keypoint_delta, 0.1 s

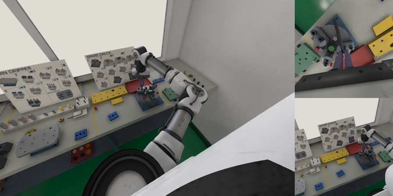R -40 469 546, 0 100 0, -100 0 -2, 7. Base. Head -26 49. Camera 1479, 0 75 66, 100 0 0

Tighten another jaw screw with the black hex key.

R500501500493500501507500499 B500500500
